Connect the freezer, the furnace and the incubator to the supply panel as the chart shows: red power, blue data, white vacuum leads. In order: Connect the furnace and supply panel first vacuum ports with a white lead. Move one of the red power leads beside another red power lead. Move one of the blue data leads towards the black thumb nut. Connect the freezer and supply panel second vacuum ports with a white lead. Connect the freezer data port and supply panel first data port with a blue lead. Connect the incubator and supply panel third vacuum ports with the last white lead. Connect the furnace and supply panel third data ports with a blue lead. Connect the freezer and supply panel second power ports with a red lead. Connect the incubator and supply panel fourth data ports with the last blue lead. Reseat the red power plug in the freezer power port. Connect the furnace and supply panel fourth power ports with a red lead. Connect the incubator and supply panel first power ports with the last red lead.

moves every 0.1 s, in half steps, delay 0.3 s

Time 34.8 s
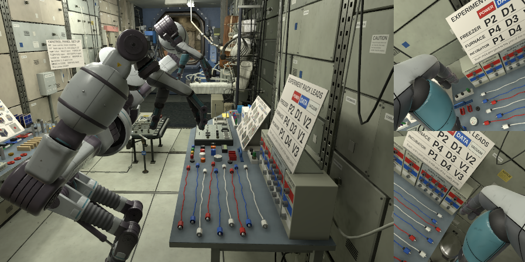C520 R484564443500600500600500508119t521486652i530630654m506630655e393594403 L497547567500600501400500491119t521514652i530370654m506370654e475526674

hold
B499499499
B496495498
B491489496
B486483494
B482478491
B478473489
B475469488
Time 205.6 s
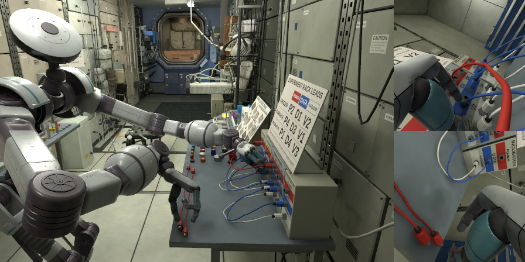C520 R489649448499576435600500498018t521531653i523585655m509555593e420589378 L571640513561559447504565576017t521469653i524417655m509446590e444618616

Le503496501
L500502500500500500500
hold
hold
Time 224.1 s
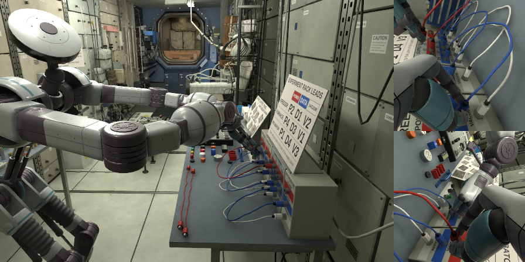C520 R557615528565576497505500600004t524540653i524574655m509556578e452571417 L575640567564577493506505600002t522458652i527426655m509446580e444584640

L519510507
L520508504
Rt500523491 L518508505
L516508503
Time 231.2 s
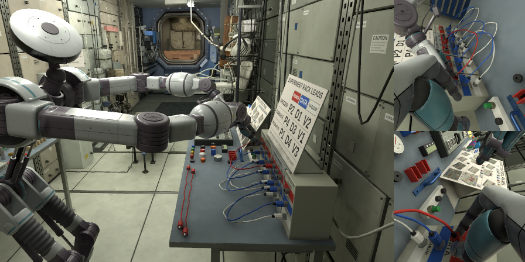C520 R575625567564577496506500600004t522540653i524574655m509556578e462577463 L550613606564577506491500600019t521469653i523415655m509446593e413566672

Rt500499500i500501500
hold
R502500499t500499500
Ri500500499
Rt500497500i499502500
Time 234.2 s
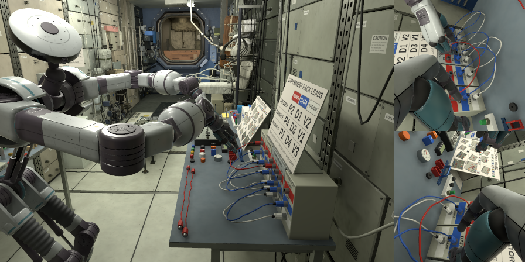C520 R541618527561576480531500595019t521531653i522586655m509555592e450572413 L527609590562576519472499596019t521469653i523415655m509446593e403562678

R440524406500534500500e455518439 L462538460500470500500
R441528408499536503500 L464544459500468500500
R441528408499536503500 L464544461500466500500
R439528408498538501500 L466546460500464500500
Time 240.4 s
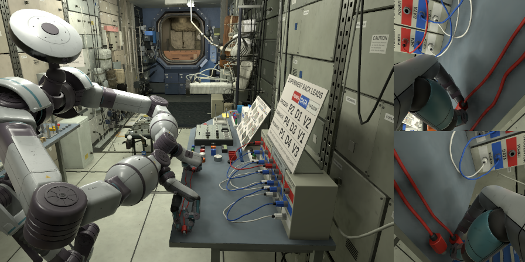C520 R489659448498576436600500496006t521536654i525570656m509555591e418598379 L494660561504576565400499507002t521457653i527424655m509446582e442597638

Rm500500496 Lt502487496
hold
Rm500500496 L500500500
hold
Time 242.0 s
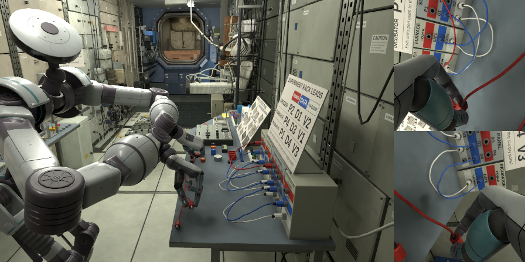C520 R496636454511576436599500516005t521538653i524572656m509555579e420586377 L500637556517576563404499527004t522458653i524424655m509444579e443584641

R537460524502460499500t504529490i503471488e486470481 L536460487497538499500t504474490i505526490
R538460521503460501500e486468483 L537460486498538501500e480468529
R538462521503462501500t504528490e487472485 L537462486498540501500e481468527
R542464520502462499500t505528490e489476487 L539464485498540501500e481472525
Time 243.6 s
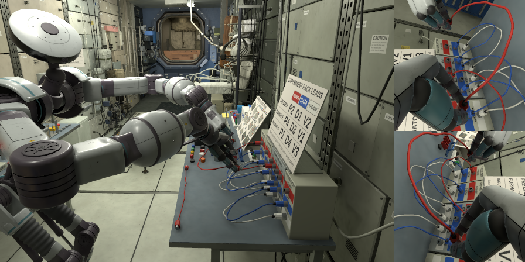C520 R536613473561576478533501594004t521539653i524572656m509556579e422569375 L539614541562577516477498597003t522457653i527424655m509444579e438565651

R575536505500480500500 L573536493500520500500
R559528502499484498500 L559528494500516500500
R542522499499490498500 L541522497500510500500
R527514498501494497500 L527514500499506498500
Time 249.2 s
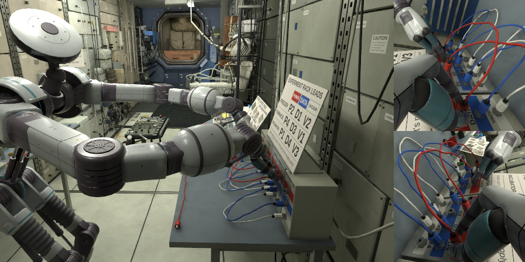C520 R571625477564577494508500600008t522537653i524575657m509556579e440577397 L573626537565576495509499600007t524461653i524422655m509444579e452576629

R401466487500514500500t500498500i499503500e443464428 L400468530500486500500t499501500i500499500m500501508
R395484481500518500500t500501500i500500501m500501504e436470426 L393484539501482502500m499498504
R396504477501524502500t500503500m500500503 L393506540499476503500m499498504
R400520477501530502500i500499500 L400516541499468503500m500500503
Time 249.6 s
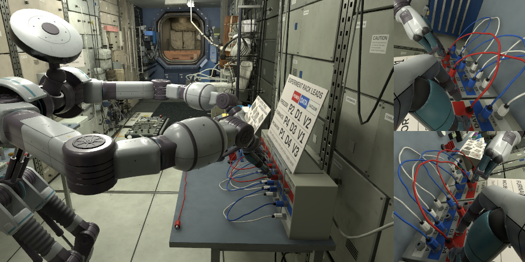C520 R563618477564577493511500599021t521529653i523586654m509555586e436571390 L565620538566575496507499600020t522470653i523415655m509446586e448570638

R405524480501536502500 L404524535499464503500m500500502
R410526482501538502500m499500502 L412524532501462502500m500501502
R417526484500540500500 L417528531501460502500
R424530485498540501500 L423528529501458502500
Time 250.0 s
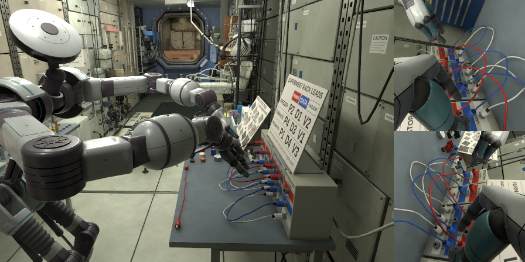C520 R542617472562576482527500596019t522530653i523586655m509554591e423567376 L543619547565575508490499599019t522469653i523415655m508445591e435565654

R428532485498540501500e485524492 L429530527500458500500
R434530483498542501500e493520498 L433530526500458500500
R434530485498542501500 L435530525500458500500
R435532487498540501500 L434532523501458502500
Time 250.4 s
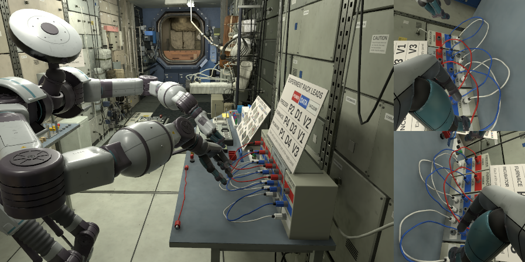C520 R524622468555577467552500586018t522531653i522586655m508554593e415573370 L526624554560576525463499593018t522469653i523415655m508446593e427570662

R439532488498540501500 L438534522501458502500e506520492
R442536489499540503500 L442534521501458502500e511520488
R446536488499542503500 L446534521503458501500
R448538489496542501500 L448538521503458501500
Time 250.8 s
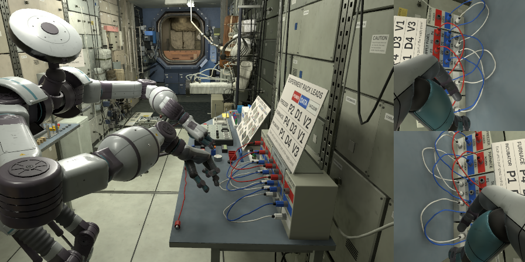C520 R510628464545576453573499568018t522531653i522586655m508554593e414578370 L512629560551576540438500579018t522469653i523415655m508446593e423576663

R453538490496540501500e526528529 L454538519503458501500
R457540491497540503500e526530529 L457540516503458503500
R463538491499540503500e527532533 L463540514503458503500
R468544493499542503500e529538537 L468544512503458503500
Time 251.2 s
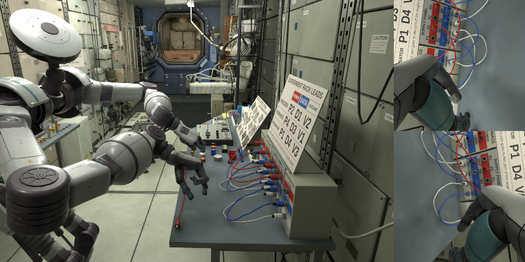C520 R498635461530577443589498545018t522531653i522586655m508554593e416584373 L500636565538576552419501558018t522469653i523415655m508446593e425581661

R473542494496540501500 L474542510503460501500
R475540495496536501500 L476540510503462501500
R480534496497530503500 L478536509501468502500
R484526497499522503500 L485526507501476504500
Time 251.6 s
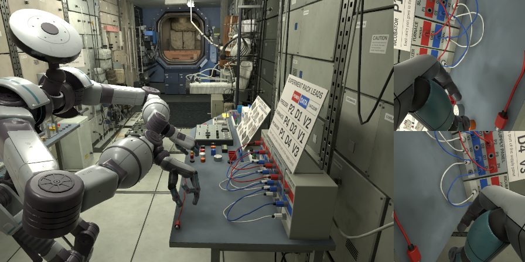C520 R490642459513577438598498519018t522531653i522586655m508554593e420590378 L491643568521577561406500533018t522469653i523415655m508446593e429588656

R491514499498514501500 L490516503503486503500
R496508499 L496508499503494501500
R500502500498502501500
hold
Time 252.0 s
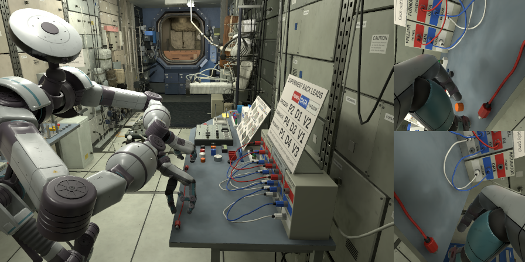C520 R485649458500577436600499498018t522531653i522586655m508554593e423597384 L486650571507577564401500511018t522469653i523415655m508446593e432594651

R500500500
hold
hold
R492518501 L501520502500498500500e502502499
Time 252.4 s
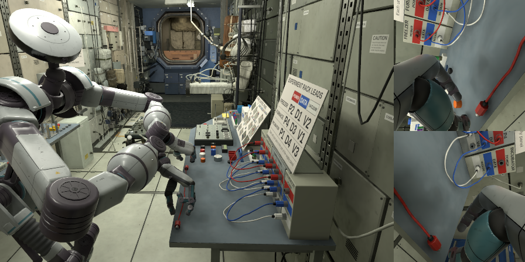C520 R484650458498576435600499495018t522531653i522586655m508554593e424598385 L486651571505576565400499509018t522469653i523415655m508446593e433595649

R486536502e496512501 L499538504500496500500
R484552501501500502500 L499552504
R492548501 L501548502
R494544500 L501544502
R498530501 L500530500500500500500
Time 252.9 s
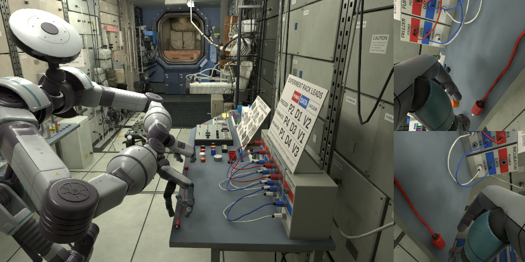C520 R483653458498576435600499495018t522531653i522586655m508554593e423599385 L485654571504576565400499507018t522469653i523415655m508446593e433596649

R498516501 L500516500
hold
R500502500
Ri500499500
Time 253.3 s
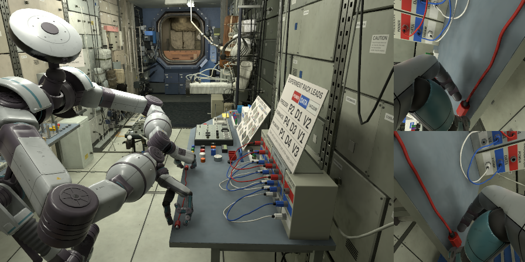C520 R482661458497576436600500495018t522531653i522586655m508554593e422603385 L486663571504576565400499507018t522469653i523415655m508446593e432600648

hold
Rt500502500i501496500 Lt500497500i501503500
R503502501t500504500i501495500 L499504498499502503500t500495500i501505500
Ri501494500
R501502502500498500500t500503501i501494500 L499504498499502503500t500496500i501506500
Rt500503501i501493500 Lt500496500i501507500
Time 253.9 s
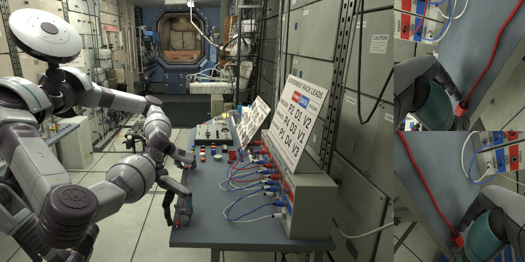C520 R482662458497576436600499495018t522531653i522586655m508554593e422603385 L486663571504576565400500507018t522469653i522415655m508446593e432600648

Rt499503500i501492499 Lt500496500
Rt499505499i501491499 Lt500496500i501509499
Rt499506499i501491499 Lt500496500i502510499
Rt500504500 Lt500501500i502511499
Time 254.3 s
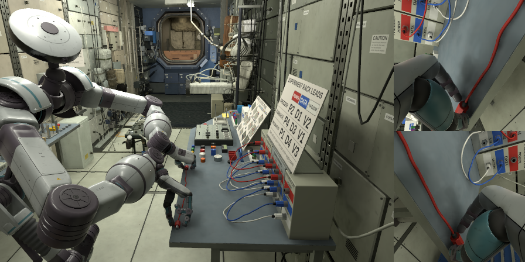C520 R482662458498576435600499496013t522535654i523583656m508554593e422603385 L486663571505576565400500508012t522463653i523417656m508446593e432600648

R498504501t500503500i501491499 Li502511499
Rt501500500i501493499 L496506499i502513499
Rt501506498i502489497m500500497 Li502514498
Rt502511496i503484494m501499496 Li502515498
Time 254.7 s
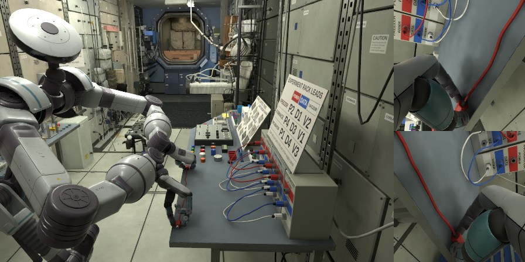C520 R482662458498576435600499496005t521540653i523578656m508554593e422603385 L486663571505576565400500508007t521460653i523419657m508446593e432600648

R498504501t502514495i503481493 L496506499t500496499i502514496
R499486503t502521492i504475490m500500496 L495488497t501487497i503521494m500500497
R499460504t503523492i505474490m500500496e510480499 L496464495499502504500t502478493i505529489m500501496e507480502
R510432505500492500500i504476491m500500496e512460492 L507432483499510503500t503471490i505530488e513464502
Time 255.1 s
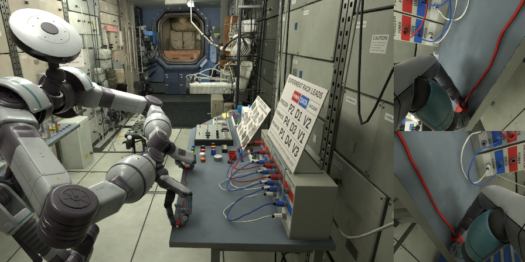C520 R482662458498576435600499496004t521541653i523576656m508554591e422603385 L486663571505576565400500508007t521462653i523423657m508446593e432600648

R520416504500482500500t502515496i503483495m500500496e507448483 L519416469500520500500t503473491i505526490m500500496e518456498
R532418500501472502500t502510498i501489497m500500496e495444472 L528416457500528500500t503478493i504521492m500500496e520456496
R539426498501466502500t502511497i502488496m500500496e487444466 L535426451500534500500t502484496i498516494m500500496
R542440495500464500500t502515496i502485495m500500496 L539436450500538500500t506483496i495519493m500500496
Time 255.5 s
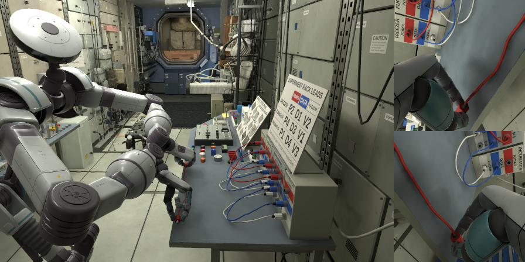C520 R483655459499576435600499498003t521541652i525574655m509554586e423599385 L486656570506576564401498511004t521462653i524429656m508447589e433596649

R541446495500462500500t502518494i502483494 L540444449500540500500t507480494i500522491m501500496
R540450494502462499500t502521493i503481493m500501498 L539448452498540501500t507476493i503524491m501500496
R542450493502462499500t503523492i504478492m500502498 L539448452498540501500t505474491i504526490m500500497
R543452490503462501500t503525491i504476491 L540450454498538501500t504471490i505528489m500499497
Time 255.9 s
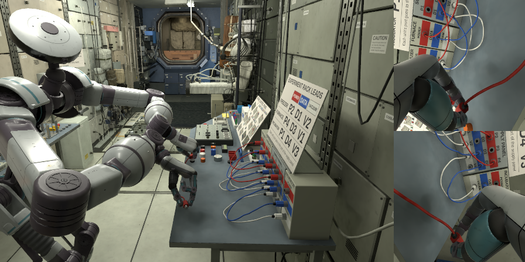C520 R490640459513576436598500519004t521540653i524574655m509554581e421589379 L493641560520576562405499532004t519461653i525428656m508447585e437588648

R543452490503460501500e463458463 L542450453498540501500e505464503
R545454490502460499500e464460465 L544454452498540501500m500498498e503464503
R546456492502462499500e465464469 L545454452497540499500t504472490e504468505
R549458490502462499500e468468472 L548458453497540499500
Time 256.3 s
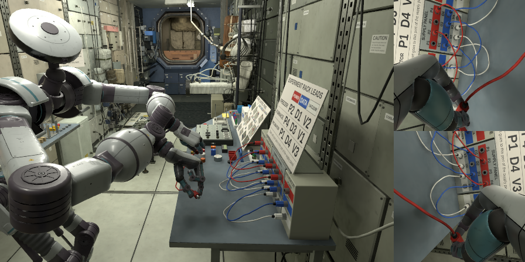C520 R499630458529576441590500544004t521541653i524574655m509556579e415581372 L502630550535576554418498557004t522461653i524428656m509446580e438582648

R553462489502460499500 L551460454498540501500
R558466490502460499500 L557464455498540501500
R560472489503460501500 L561468453498540501500
R566476489503460501500 L567478453497540499500
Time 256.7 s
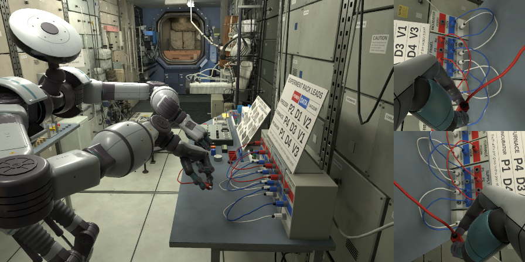C520 R509621457543576451575501566004t521541653i524574655m509556578e409574366 L511621540549576543436498577004t522461653i526428656m509444578e440575647

R572484488503460501500 L571484454497538499500e519482479
R582494488502460499500 L580498455498538501500e524482471
R591506488502462499500e529486518 L589508457498536501500e530488461
R599520487502464499500e540494527 L597524461498532501500e532500454
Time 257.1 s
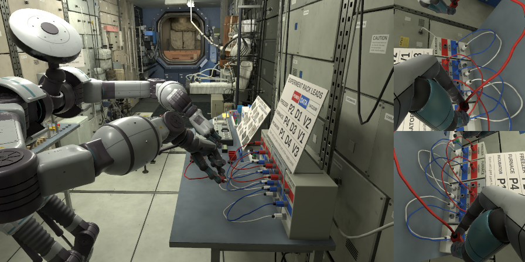C520 R521614456554576464554501584004t521541653i524574655m509556578e407569364 L523615530558577528459498591004t522461653i526428656m509444578e443571645

R599532487502468499500 L598534465497530499500t505472490e534506447
R597538488502470499500 L597542467497526499500
R591536490502472499500 L594540472497524499500
R579534491502476499500 L581540478498520501500
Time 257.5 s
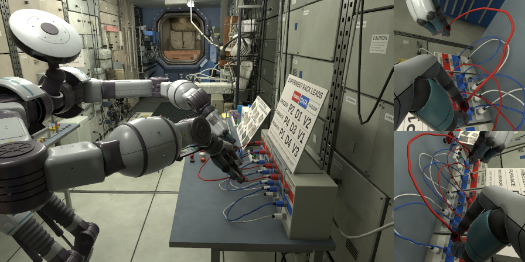C520 R538615454561576480530501595004t521541653i524574655m509556578e412566368 L541615520563577513482498598004t522461653i526428656m509444578e448569637

R565528494499482498500 L569532486500516500500
R549522495499488498500 L550526492500512500500
R535514497499492498500 L535518497499508498500
R518508498 L517510501
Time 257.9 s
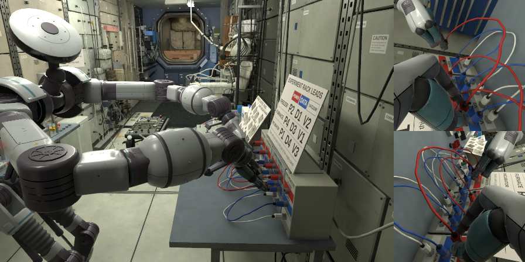C520 R557622453563577493511500599004t521541653i524574655m509556578e423573377 L559623514564577501499499600004t522461653i526428656m509444578e455572625

Rt504523492i504477491 L506504500499502498500t505474491i503527489
R500500500t503516495i503484495 L500500500t505480494i502520493
Rt503511497i502490497m500500499 Lt504486496i499515495m500500499
Rt502511497 Li496516494
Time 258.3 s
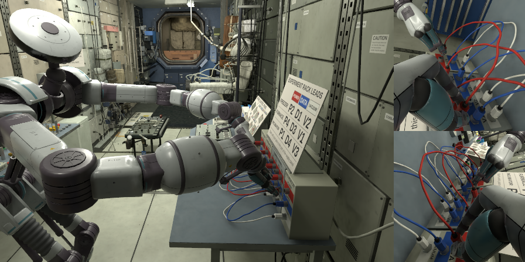C520 R565626452564577498504500600004t521541653i524574655m509556578e429578383 L567627512564577497505499600004t522461653i526428656m509444578e457576619

Li500515495
Rm500500501 Lm500500501
hold
hold
